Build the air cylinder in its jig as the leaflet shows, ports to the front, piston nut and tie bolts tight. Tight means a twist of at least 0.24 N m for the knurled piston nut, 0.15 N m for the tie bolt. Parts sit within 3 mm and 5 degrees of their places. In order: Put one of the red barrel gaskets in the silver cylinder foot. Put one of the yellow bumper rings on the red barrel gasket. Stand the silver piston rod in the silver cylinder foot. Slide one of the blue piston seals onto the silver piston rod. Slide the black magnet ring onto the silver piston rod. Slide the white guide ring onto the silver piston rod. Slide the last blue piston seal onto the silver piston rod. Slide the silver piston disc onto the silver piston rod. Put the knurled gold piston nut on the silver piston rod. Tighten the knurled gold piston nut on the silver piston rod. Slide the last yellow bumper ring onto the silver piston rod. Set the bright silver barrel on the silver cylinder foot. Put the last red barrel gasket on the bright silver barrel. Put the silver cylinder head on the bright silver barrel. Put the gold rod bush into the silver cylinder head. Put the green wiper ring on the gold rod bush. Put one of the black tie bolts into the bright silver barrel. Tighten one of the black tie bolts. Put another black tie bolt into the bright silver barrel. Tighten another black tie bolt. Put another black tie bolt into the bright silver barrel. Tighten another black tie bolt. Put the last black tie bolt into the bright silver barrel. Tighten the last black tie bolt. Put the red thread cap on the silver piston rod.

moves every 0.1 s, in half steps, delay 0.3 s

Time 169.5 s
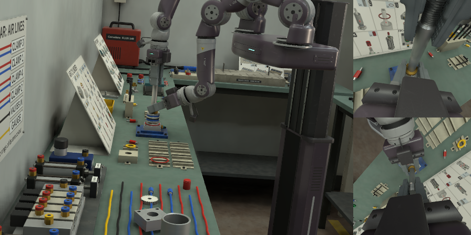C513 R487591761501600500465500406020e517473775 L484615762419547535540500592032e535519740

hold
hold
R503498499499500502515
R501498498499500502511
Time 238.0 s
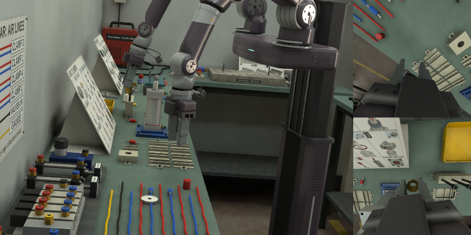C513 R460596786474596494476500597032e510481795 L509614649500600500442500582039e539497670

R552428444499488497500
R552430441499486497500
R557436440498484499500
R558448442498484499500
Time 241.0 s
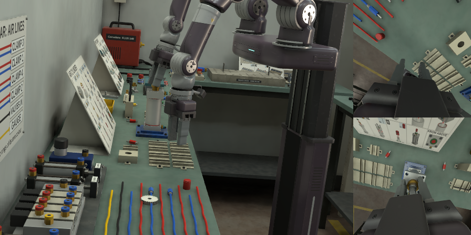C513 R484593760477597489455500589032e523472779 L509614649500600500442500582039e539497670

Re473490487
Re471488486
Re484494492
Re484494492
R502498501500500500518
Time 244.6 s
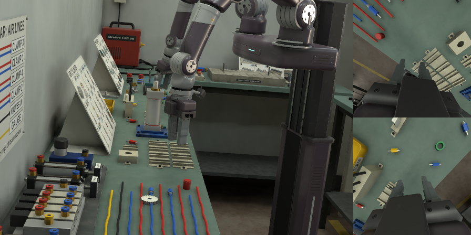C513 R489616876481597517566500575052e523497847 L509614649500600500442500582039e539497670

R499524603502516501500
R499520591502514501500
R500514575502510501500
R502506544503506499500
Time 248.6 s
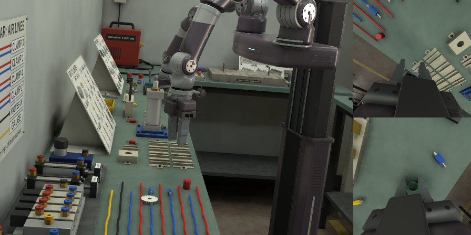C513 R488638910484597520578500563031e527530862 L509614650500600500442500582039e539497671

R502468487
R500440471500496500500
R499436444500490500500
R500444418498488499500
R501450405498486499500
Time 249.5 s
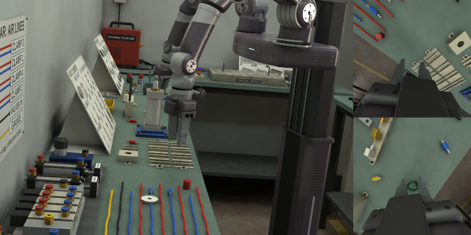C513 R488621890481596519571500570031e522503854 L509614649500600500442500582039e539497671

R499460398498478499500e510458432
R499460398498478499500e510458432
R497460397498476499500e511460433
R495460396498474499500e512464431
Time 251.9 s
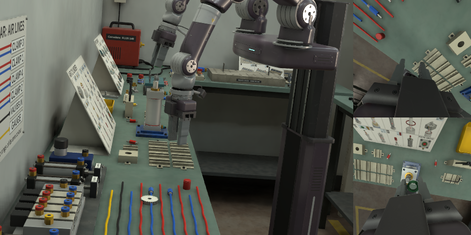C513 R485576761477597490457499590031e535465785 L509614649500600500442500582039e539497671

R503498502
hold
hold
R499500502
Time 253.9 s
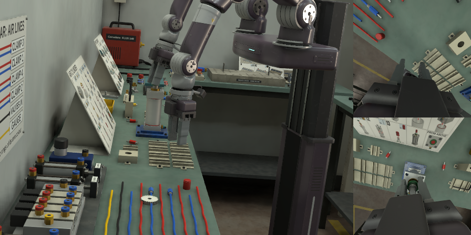C513 R484592760478597489455500589031e528476782 L509614649500600500442500582039e539497671

R502514504
hold
hold
R502510504
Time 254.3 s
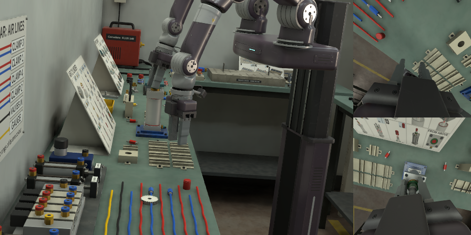C513 R484594760477597488455500589031e527477781 L509614649500600500442500582039e539497671

R502506504500500500517
hold
hold
R502496504
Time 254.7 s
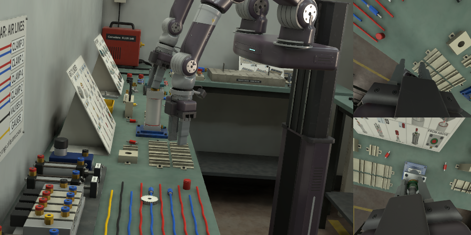C513 R484594760477597488455500589032e527477781 L509614649500600500442500582039e539498671

hold
hold
hold
hold
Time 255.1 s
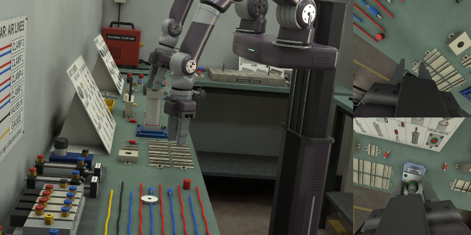C513 R484595760477597489455500589048e527477781 L509614649500600500442500582039e539497671

R524482514
R550466529
R560460547501506498500
R550462562502512494497
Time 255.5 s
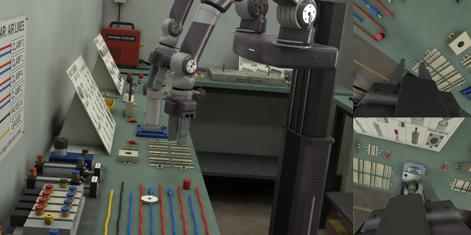C513 R486593761477597488455500589048e529475782 L508614649500600500442500582039e539497671

R514478577504520491507
R475496584505528489504
R449510586505532489500
R441514585504532491495
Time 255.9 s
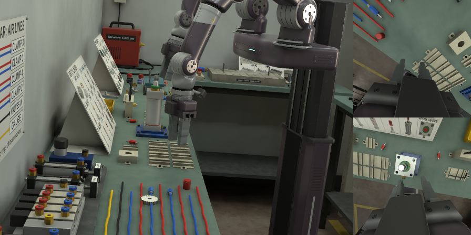C513 R495586771478597490461500592045e535468788 L509614649500600500442500582039e539497671

R443514582504530491500
R446512581504528491496
R444514580502526489500
R443516578502524489500
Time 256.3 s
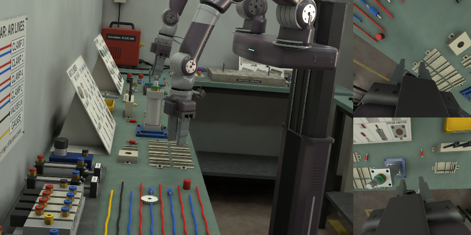C513 R484588789486599496483501598036e528470795 L508614649500600500442500582039e539498671

R444514576502522489500
R446512574501520491500
R454510568500518493500
R465506556502514494503
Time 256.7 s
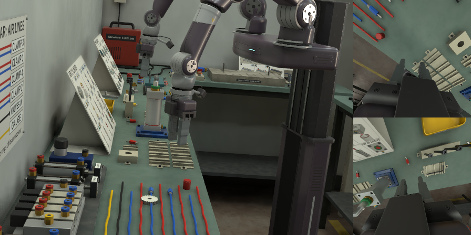C513 R471591806494600499501501600032e517477804 L509614649500600500442500582039e539497671

R482502531502508497500
R498500511502504501495
R502498501
hold
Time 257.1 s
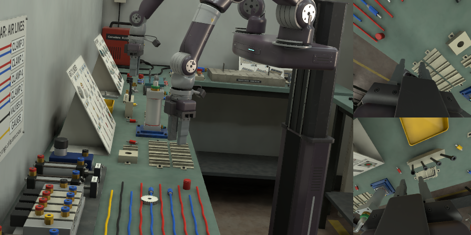C513 R461594819501600500514500599035e509486813 L509614649500600500442500582039e539497671

hold
hold
R502528501
R502552501498498499500
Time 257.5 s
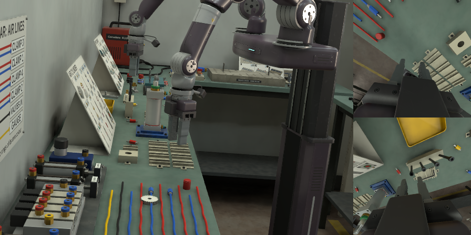C513 R461594819500600500514500599029e509486813 L509614649500600500442500582039e539497671

R503546502
R501528503
R502512501
hold
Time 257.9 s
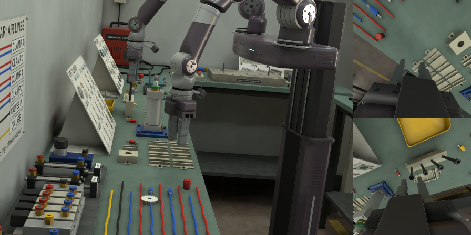C513 R461601819501600499513501599029e507490813 L509614649500600500442500582039e539497671

hold
R503498499502500501471
hold
hold
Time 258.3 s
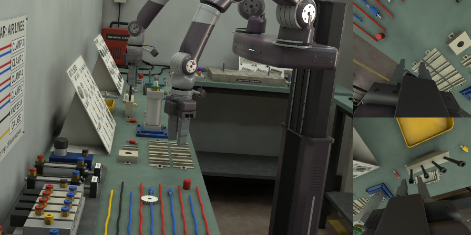C513 R461603819500600499513501599029e506493813 L509614649500600500442500582039e539497671

hold
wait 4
R504498501
hold
hold
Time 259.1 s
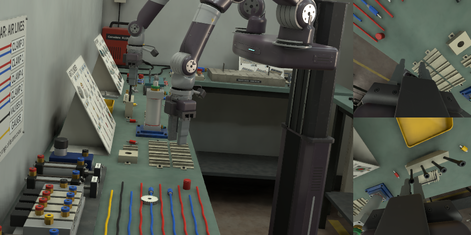C513 R461603819500600500513500599012e506493813 L509614649500600500442500582039e539497671

hold
R502462501
R502426501
R502408501500498500500
R504402498498492499500
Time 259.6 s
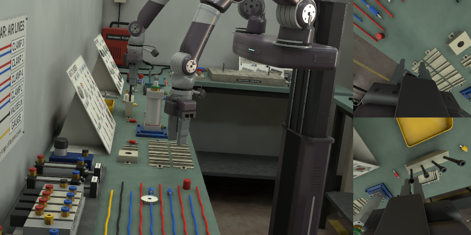C513 R461603819500600500513500599012e507493813 L509614649500600500442500582039e539497671

R516410480499470497500
R531424458501448498500
R541438438500438500500
R547448426498436499500
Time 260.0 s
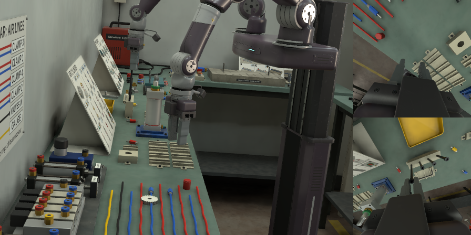C513 R462583819499600500508500600012e514476811 L509614649500600500442500582039e539497671

R549454420499438497500e546464461 Le498502499
R550458418499438497500
R551456421498436499500
R548450424498436499500
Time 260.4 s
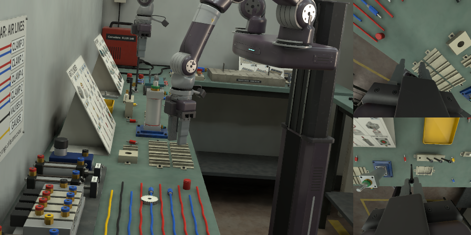C513 R470570805499600500462500592012e524465803 L509614649500600500442500582039e539497671

R548450424498436499500
R548454421498436499500
R551462421498436499500
R548474424498440499500e528480473
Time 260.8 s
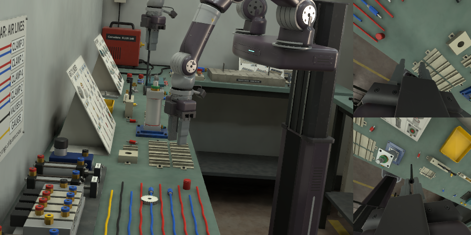C513 R479561789499600500427499569012e532459797 L509614649500600500442500582039e539497671

R535504444499452497500e504494476
R521532468499466497500e487510479
R509528487498482499500e491512489
R503508499499494502500e497504498
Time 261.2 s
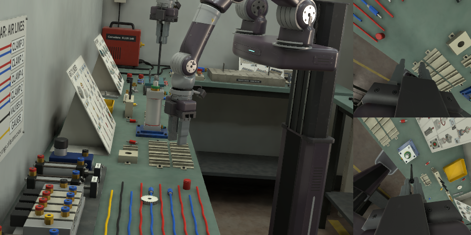C513 R490553772499600500404499528012e541453791 L509614649500600500442500582039e539497670

R502498504499498502500e500500500
R505498503e498500499
Re498502499
hold
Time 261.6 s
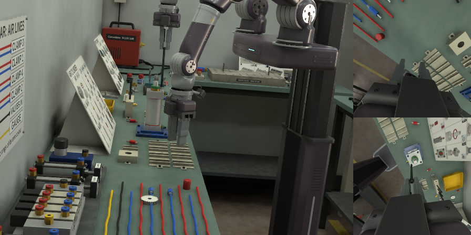C513 R492558767500600500401500512012e540454789 L508614649500600500442500582039e539497670

hold
R500504507
R502512516
R502512511
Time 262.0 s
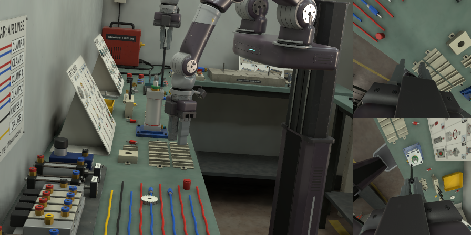C513 R492558767500600500401500512012e540454789 L509614649500600500442500582039e539497670

R502510504
R503510502
R503508502
R503504502
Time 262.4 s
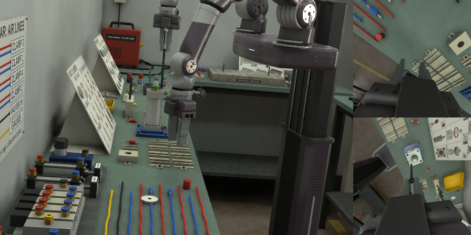C513 R492561769500600500401500512012e538455789 L509614649500600500442500582039e539497670

hold
hold
hold
R502534501
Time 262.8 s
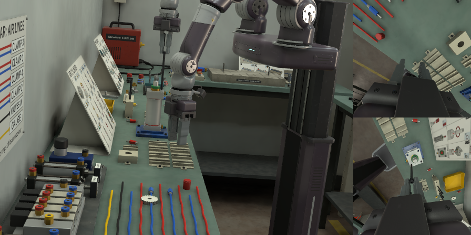C513 R492562769500600500401500512012e538456789 L509614649500600500442500582039e539497670

R502572501
R502590501
R503594499
R504586498
R506568499
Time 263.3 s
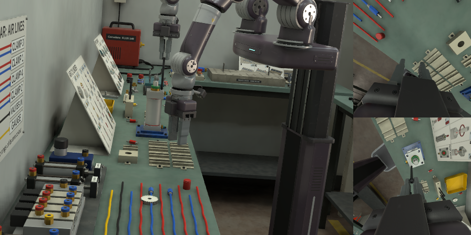C513 R492570769500600500401500511012e534460787 L509614649500600500442500582039e539497670

R506538502
R504512501501500503500
hold
hold
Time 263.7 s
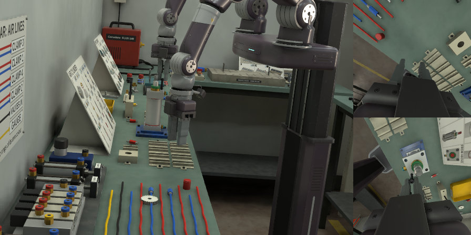C513 R492589768500600500401500511012e526472783 L509614649500600500442500582039e539497670

R499506504498500499500
R498514506497500498500
R498520506
R499520504
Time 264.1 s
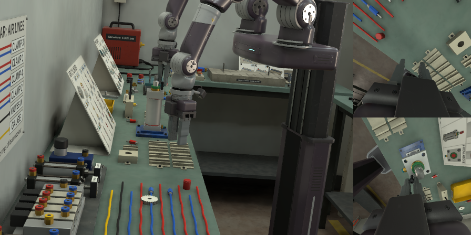C513 R493591768499600501401499512012e525473782 L509614649500600500442500582039e539497670

R501512503
R502502501
hold
hold
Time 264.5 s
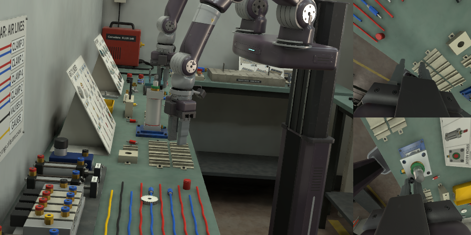C513 R492595769500600499401500511012e523476783 L509614649500600500442500582039e539497670

R503500499500548500500
R506498499500596500500
R506498499500612500500
R506498499500614500500
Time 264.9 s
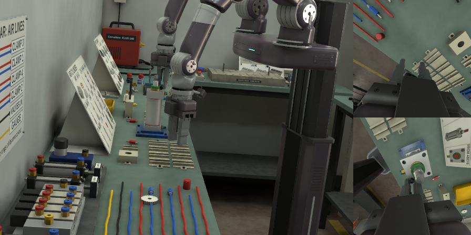C513 R492595769500600499401500517012e523477782 L509614649500600500442500582039e539497670

R506498499500610500500
R506498499500600500500
R503498502499564502500
R502498504500518500515
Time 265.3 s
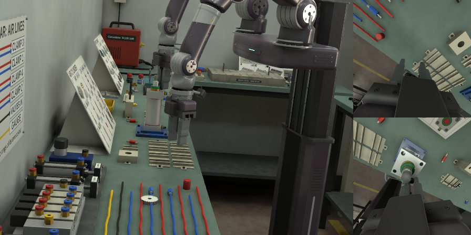C513 R494595768500600500448500585012e523476782 L509614649500600500442500582039e539497670

R501498506500462500506
R500498507500418500500
R502498508500402500500
R502500508501398498500
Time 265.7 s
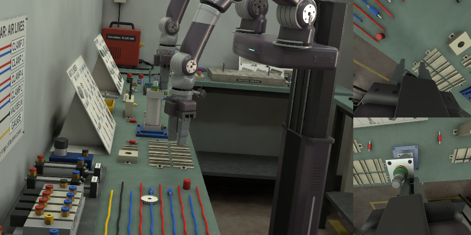C513 R494595768499600500483500599027e523476781 L509614649500600500442500582039e539497670

R500500507502398501500
R496500507502398501500
R494498506500400500500
R493498503500410500500
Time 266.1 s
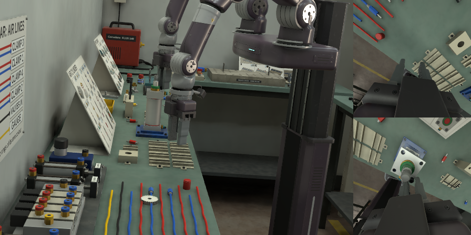C513 R494595769500600500423501564018e523476782 L509614649500600500442500582039e539497670

R496498502500442500500
R502498501500486500482
R507498500500544500500
R512500501500592500500
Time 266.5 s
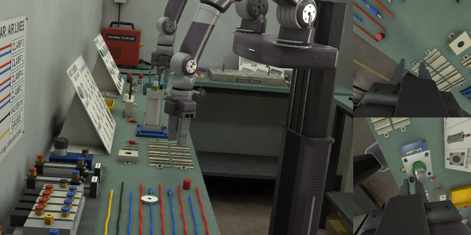C513 R492596770500600500400500495018e522476783 L509614649500600500442500582039e539497670

R513498499500612500500
R514498497500614500500e510502499 Le498502499
R512498496500614500500
R509500494498614499500
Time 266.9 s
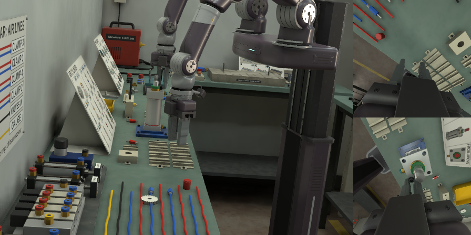C513 R493596770500600500405500532012e522476782 L509614649500600500442500582039e539497670

R507500493498610499500
R506500494498602499500
R504500498498564499500
R503500502500516500514
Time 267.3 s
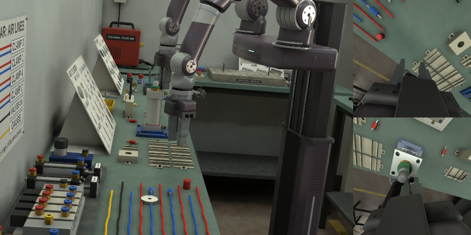C513 R494596769500600500455500589012e524476782 L509614649500600500442500582039e539497670

R503498507500458500505
R499498512500410500500
R497498512500390500500
R496500509500386500500
